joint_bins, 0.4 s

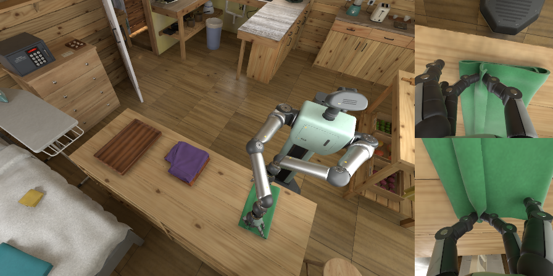R joints 93 14 -113 60 -65 8 45, 690 -130 41, 14 4 -99, -6 100 3, 0, tips 0 -19 144, 23 78 145, 0 -1 144, -23 86 142. L joints 100 -15 -112 92 -63 8 111, 382 -159 41, 0 -5 -100, -6 100 -5, 1, tips 0 5 145, 23 -77 145, 0 -14 146, -23 -77 145. Torso joints 724. Base. Camera 1085 -239 1312, -53 -29 -80, -50 87 2

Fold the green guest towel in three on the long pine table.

128 128 128 129 128 128 128 0 128 128 128 128 128 128 128 128 128 128 128 128 128 128 128 128 128 128 128 0 128 128 128 128 128 128 128 128 128 128 128 128 128 128 128 128
